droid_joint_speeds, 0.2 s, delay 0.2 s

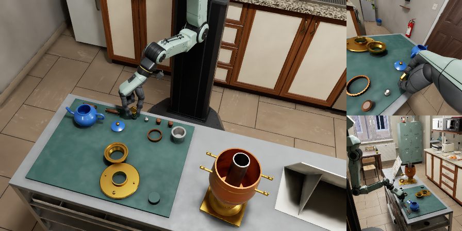R joints 15 -15 125 -10 -70 45, 486 -108 55, 28 21 -94, 60 -80 0, 5, tips 19 40 149, 21 73 150, 8 54 76, -13 51 68. Torso joints 691. Base. Camera 1274 298 1093, -61 -18 -77, -33 94 4

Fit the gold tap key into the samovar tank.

[-0.01, 0.03, 0.08, 0.00, -0.11, -0.01, 1.00, 0.000, 0.000, 0.000, 0.000, 0.000, 0.000, 0.000, 0.000, 0.000, 0.000, 0.000, 0.000, 0.000, 0.000, 0.000, 0.00]
